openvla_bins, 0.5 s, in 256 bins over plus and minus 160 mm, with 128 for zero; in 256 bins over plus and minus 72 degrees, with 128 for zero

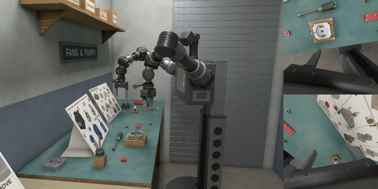R -170 11 1865, 0 98 19, -83 -11 54, 94. L 40 85 1351, 1 98 18, 51 -16 85, 61. Base. Camera 1344, 0 -98 -19

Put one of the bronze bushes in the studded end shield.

128 128 128 128 128 128 217 139 127 231 128 161 134 89 128 128 128
